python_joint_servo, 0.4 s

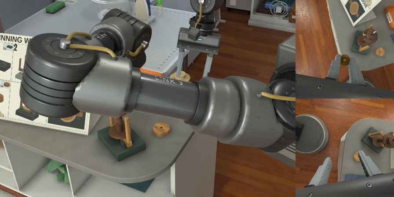R joints 110 7 -95 109 -64 14 -110, 435 44 278, -1 29 -96, 80 58 17, 62. L joints 124 52 -117 134 -66 -13 159, 501 302 277, 49 -8 -87, -18 -98 -1, 20. Torso joints 705. Camera -179 813 898, 59 -57 -58, -72 -70 -4
right.servo_j([1.922, 0.121, -1.662, 1.895, -1.117, 0.250, -1.922])
right.gripper.move(0.062)
left.servo_j([2.159, 0.906, -2.034, 2.336, -1.158, -0.229, 2.769])
left.gripper.move(0.020)
torso.move(0.705)

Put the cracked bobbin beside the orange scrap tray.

right.servo_j([1.838, 0.106, -1.663, 1.776, -1.081, 0.147, -1.734])
left.servo_j([2.171, 0.939, -2.035, 2.375, -1.168, -0.259, 2.801])
left.gripper.move(0.000)
